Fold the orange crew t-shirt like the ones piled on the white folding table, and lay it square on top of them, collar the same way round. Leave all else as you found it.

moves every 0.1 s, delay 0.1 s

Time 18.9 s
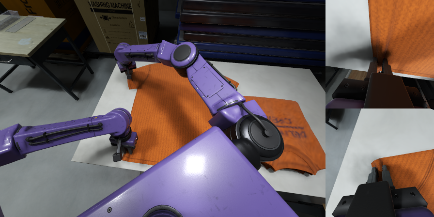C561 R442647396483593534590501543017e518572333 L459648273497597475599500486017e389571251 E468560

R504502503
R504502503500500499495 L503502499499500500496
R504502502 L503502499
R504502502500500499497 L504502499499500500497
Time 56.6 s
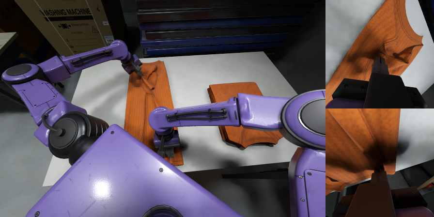C561 R507646268519589459598483508003e563550267 L464642387531593522579462549003e392576313 E534560

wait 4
L501500500
hold
L502500500
hold
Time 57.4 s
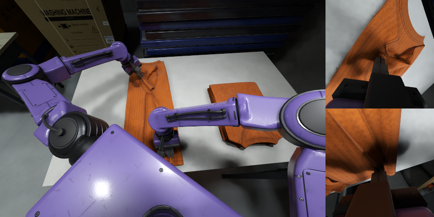C561 R507646268519590460598483508003e563551267 L464643387531592522579462549003e392576313 E534560

hold
hold
L507489501502501501500
L515478503504503503500
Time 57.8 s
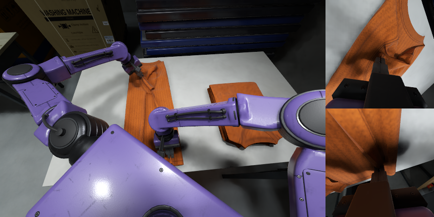C561 R507646268519590460598483508003e563551267 L464643387531592522579462549003e393576313 E534560

L527463506507506506500
L537454508510508509500
L545449508512510510500
L551448508514512511500
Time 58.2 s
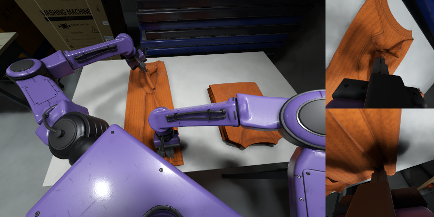C561 R507646268519590460598483508003e563551267 L474630389526592528585464539003e397573319 E534560

L555450508514514511500e535484531
L558452508514515511500
L559457507513515510500
L559463507512516509500
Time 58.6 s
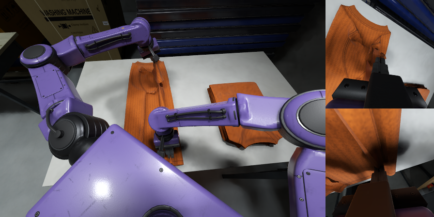C561 R507646268519590460598483508003e563551267 L492615392520590538593471520003e409568328 E534560

L558476506510516509500
L556490505509516508500
L554508503507516508500
L552521503506516507500
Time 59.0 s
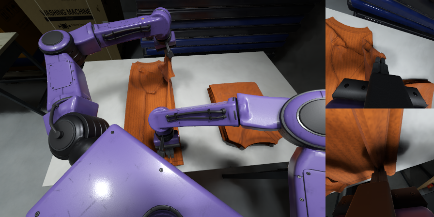C561 R507646268519590460598483508003e563551267 L510609394518588544598479501003e423563335 E534560

L549532502504516507500e541507514
L546537501503515506500e539512512
L539537500502512505500
L530532500501510503500
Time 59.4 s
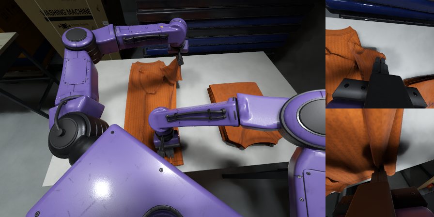C561 R507646268519590460598483508003e563551267 L525619394519588544598487484003e436565340 E534560

L518522500
hold
L503504500
hold
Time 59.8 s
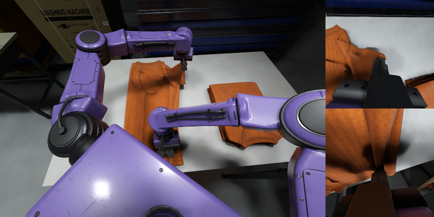C561 R507646268519590460598483508003e563551267 L529625394520588543597488479003e441567340 E534560

hold
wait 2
L500500500500501501500
hold
L505500500500502501500
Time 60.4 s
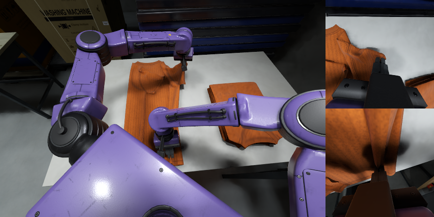C561 R507646268519590460598483508003e563551267 L530625394520588543597488479003e441567340 E534560

L511499500500503502500
L519501500500506503500
L525503499500508504500
L529507499499510504500
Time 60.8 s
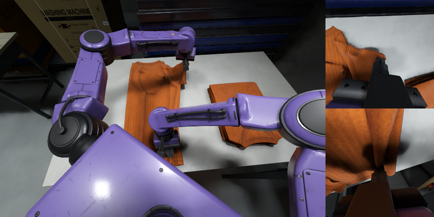C561 R507646268519590460598483508003e563551267 L534625394520589542596491474003e446567341 E534560

L531509499499510504500
L531511500499510505500e533509499
L529513500499509505500
L526514500499508504500
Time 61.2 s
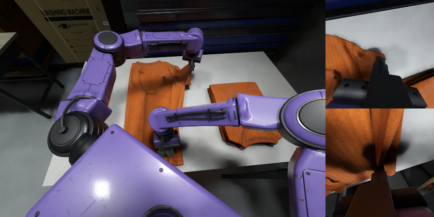C561 R507646268519590460598483508003e563551267 L544628394519590538593496464003e457568341 E534560

L522514501499507503500
L516510501499505502500
L509506501
hold
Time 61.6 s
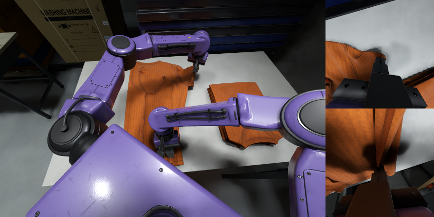C561 R507646268519590460598483508003e563550267 L549632394519592536591498459003e463570340 E534560

hold
hold
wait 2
L494496500501499499500
L487491501501497498500
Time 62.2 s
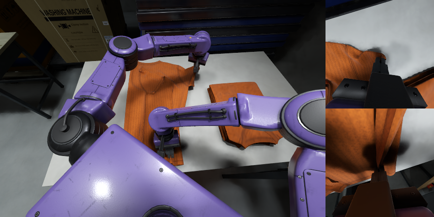C561 R507646268519590460598483508003e563550267 L550632394519591536591498458003e464571340 E534560

L476483501502493496500
L467477502502490494500e462489504
L459472502502487493500e453488502
L454468502502485493500e449488499
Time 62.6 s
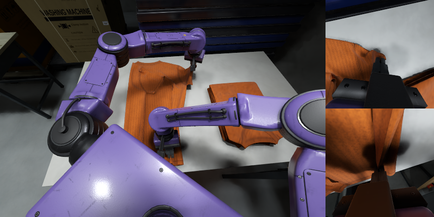C561 R507646268519590460598483508003e563550267 L543627395520590539593495465003e457568341 E534560

L450466501501484493500
L448465501500483493500
L447467501499483493500
L447470501498483493500
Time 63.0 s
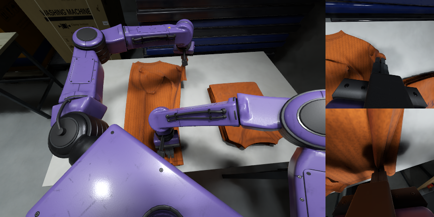C561 R507646268519590460598483508003e563551267 L527617395520587544597487481003e440564340 E534560

L449476500496484493500
L450482499495485493500e459502487
L452493498494485493500
L453503497494486494500
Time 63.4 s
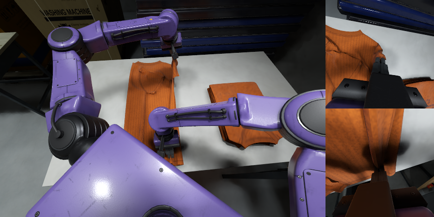C561 R507646268519590460598483508003e563551267 L509609395520588544598478500003e422563335 E534560

L454516496493486494500
L455525495492487494500
L456532495491487493500
L456536494491488493500
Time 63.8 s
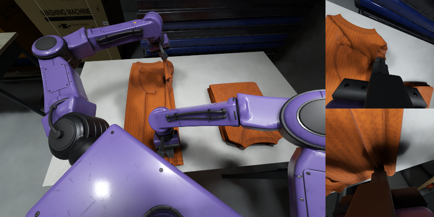C561 R507646268519590460598483508003e563551267 L496614394519589541595473514003e414566331 E534560

L456538494491489492500
L456539494490489492500
L458538494490490492500
L461538494490490492500
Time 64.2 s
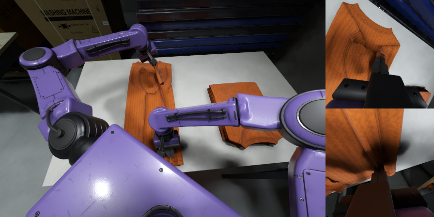C561 R507646268519590460598483508003e563551267 L481627392523592533589466531003e402572323 E534560

L464534495490491492500
L467531496491492493500
L472526496492493494500
L476521496493494495500
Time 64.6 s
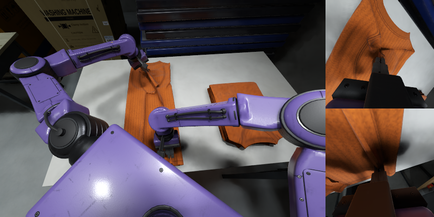C561 R507646268519590460598483508003e563551267 L471637390527592527583463541003e397574319 E534560

L482517496495495496500
L487512496496497497500
L492508497
hold
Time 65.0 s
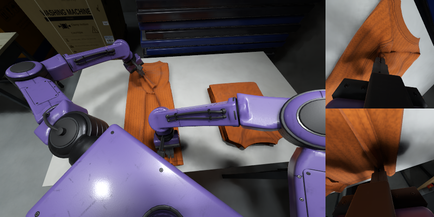C561 R507646268519590460598483508003e563551267 L465642389530593523580462547003e394576315 E534560

hold
L500500500
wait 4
R500500499500500501515 L499499500500500500515
R500499499499500502523 L498498499500500500516
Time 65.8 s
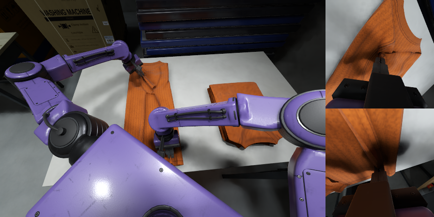C561 R507646268519590460598483508007e563551267 L465643389531593522579462548012e394576315 E534560

R500497499499500505500 L497497498
R500495500499500507513 L496495497500500500507
R501495500499500508500 L495493497
R501497500499500509500 L495489497500500500507
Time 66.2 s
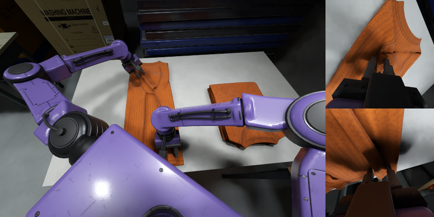C561 R507645268513590459599489508039e567551267 L463641388531593522579462548026e393576313 E534560

R500500500499500509500 L496484497
R499503500499500510500 L497479497500500500503
R496503500500500509500 L500481498500503501500
R493502499500500508500 L503485498501507502500
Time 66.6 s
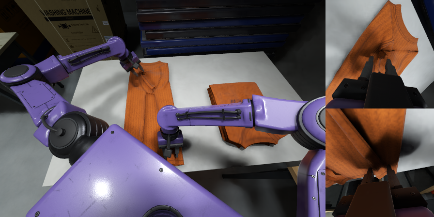C561 R507645268505591458600498508039e571553266 L462637388531593522579462548036e392576312 E534560

R489500499500500507500 L505490498501511503500
R487499499499500506500 L506492498502513504505
R485499499499501506500 L507493498502515505500
R483499498499500506503e502509502 L508493498502516505503
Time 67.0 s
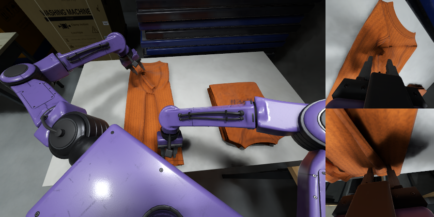C561 R504645268498591458599506508039e574555266 L464633387530593520585464538041e392576313 E534560

R483499498500500506500e502510502 L509493498502518505500
R483499499500500507495 L509493498502519506500
R483499500500500507500 L509493498502520506500
R484499501499500506493 L509494497503520507505
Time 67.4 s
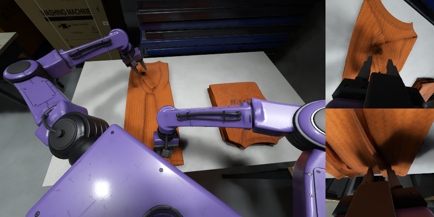C561 R498645267491590457599514508034e574559267 L467631386528595516594470517044e395575316 E534560

R486498502499500505500 L510495497503521507500
R489496503500500504500 L510496497503522507503
R491492506500500503500 L511497498503522507500
R494488508 L511498498502523507500
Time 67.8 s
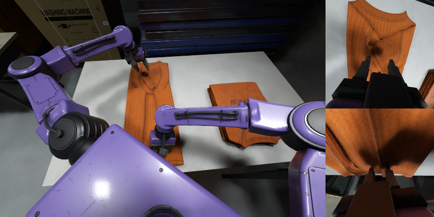C561 R494644268487589457598518508032e573560267 L469629386524596514597476496052e397573318 E534560

R497482512500500500500 L511499497501523507500
R500478515500500498505 L510500497500523507505
R503474519501501496500e496486498 L510501497500523508500
R506472522503501495504 L510502497499522508503e515498514
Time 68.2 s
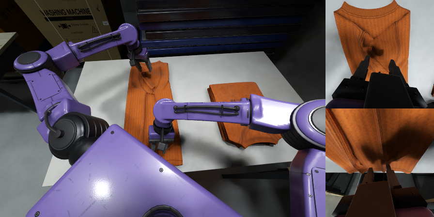C561 R493639272487589457598518508037e572558267 L473629385520598509594483471057e400572322 E534560

R509472525504501495500 L510503497499522508500
R512472528506500494500 L510504497499521508500
R515475530506500494500 L510505498499521507500
R517478531507500494503 L509505498499520507505
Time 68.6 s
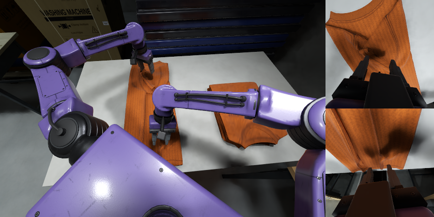C561 R496629281493592462599511508041e570551265 L476630384512599504585492447060e407571327 E534560

R519482531507501494500e499487495 L508506498499519507500
R520485530507501494500e500490496 L509505498500518506503
R518488528506501495500 L508506499500516506500
R516491524506500496500 L507505499500515505500
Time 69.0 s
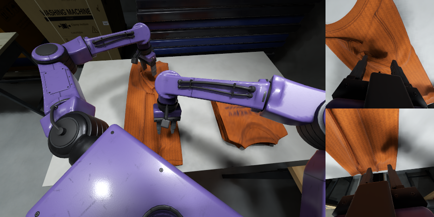C561 R502624291498595469600504508044e570547264 L479632384506600501572497431068e411570330 E534560

R512494518505500497500 L506506499499514505500
R508496512505500497500 L505505498499512504500
R505498507 L504504499500508503500
L502502499500504502506
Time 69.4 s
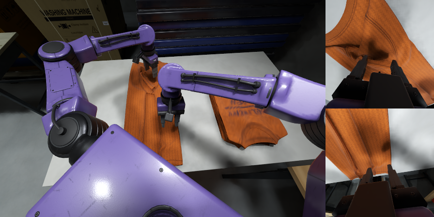C561 R505622296501596474600501508044e570545263 L481634383501600500562500422068e414570332 E534560

hold
L500500500500500500497
L500499500500500500500
hold
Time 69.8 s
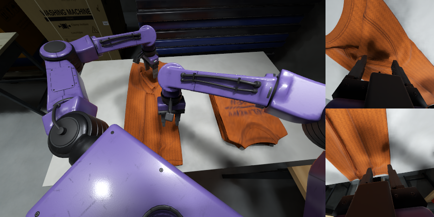C561 R506622296502597474600500508044e570545263 L481634383500600500561500421071e415570332 E534560

hold
hold
L502508500500502500500
L504517499500504500500
L505525499500505500500
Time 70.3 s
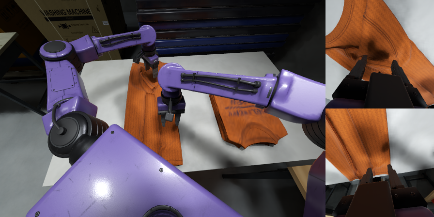C561 R506622296502597474600500508044e570545263 L481635383500600500561500420071e415570333 E534560

L505526500500504500500
L502522500
L500517500
L498511499
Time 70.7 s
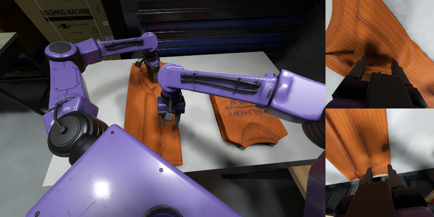C561 R506622296502597474600500508044e570545263 L483643383500600500557500418071e417572333 E534560

L497506497
L494503495
L492501494
L490500493
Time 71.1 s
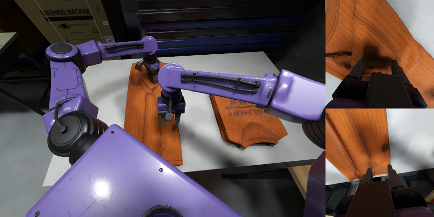C561 R506622296502597474600500508044e570545263 L482645383500600500557500418071e416572333 E534560

L489500492
L488500492
L488500491
L488500492
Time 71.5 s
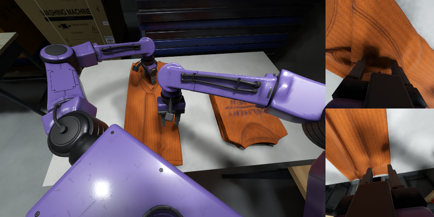C561 R506622296502597474600500508044e570545263 L478645380500600500557500418071e413572331 E534560

L488500492
L488499492
L488499492
L489499492
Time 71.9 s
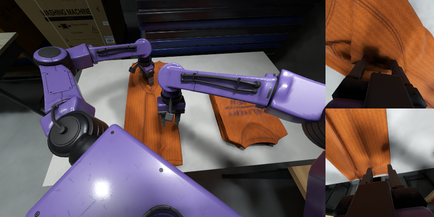C561 R506622296502597474600500508044e570545263 L475645378500600500557500418071e409573329 E534560

L489500492
L489501492
L489501492
L489501492
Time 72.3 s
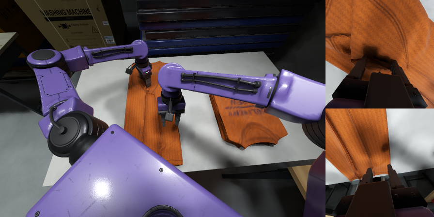C561 R506622296502597474600500508044e570545263 L470645375500600500557500418071e404573325 E534560

L488500491
L488500491
L488500491
L489498492
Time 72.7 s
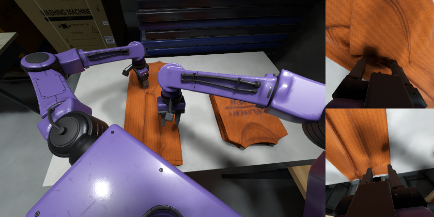C561 R506622296502597474600500508044e570545263 L467645373500600500557500418071e401574323 E534560

L489496492
L490492493
L491487493
L493480495
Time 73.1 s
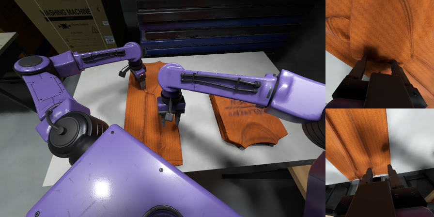C561 R506622296502597474600500508044e570545263 L463644370500600500557500418071e397575319 E534560

L494474496
L498468498
L500467500
L502474501
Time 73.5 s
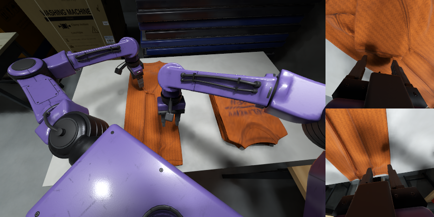C561 R506622296502597474600500508044e570545263 L462635369500600500557500418071e396574317 E534560

hold
L501494500
hold
hold
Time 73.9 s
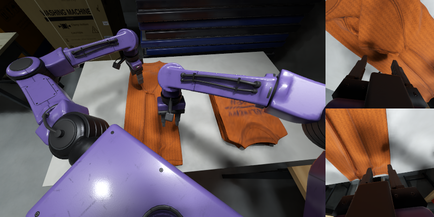C561 R506622296502597474600500508044e570545263 L462630369500600500557500418071e396574317 E534560

hold
L499499506500503500496
L497499512500505500493
L495498519500507500500
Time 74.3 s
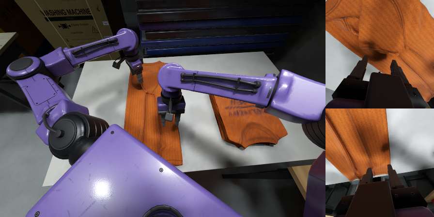C561 R506622296502597474600500508044e570545263 L462630370500600500555500417064e396573318 E534560

L494498523500509500497
L494498527500510500500
L494498529501511500497
L493499531501512500500
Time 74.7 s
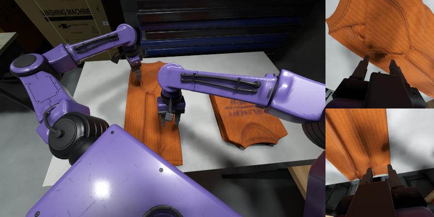C561 R506622296502597474600500508044e570545263 L460630378500600500547500411058e399572321 E534560

L493499532501513500497e512500513
L493499533500514500500
L493499534500514500497
L493500535501514500500
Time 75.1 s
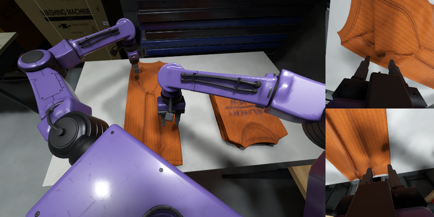C561 R506622296502597474600500508044e570545263 L458629387500600500535500406052e402572323 E534560

L492502536501513500497
L492508537501513500500
L493514537501512500497
L494520533501512500500
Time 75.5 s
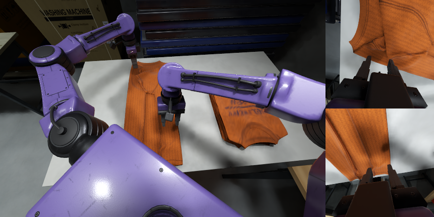C561 R506622296502597474600500508044e570545263 L455631400500600499519499402046e410571330 E534560

L495523527501511500497
L496524518501508500500
L497525511501505500497
L498524506
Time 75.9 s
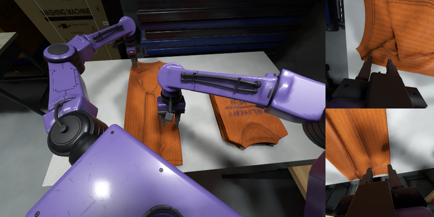C561 R506622296502597474600500508044e570545263 L454638407501600500509500400040e416573333 E534560

L499523503
L500518501
L500514500
L499508500
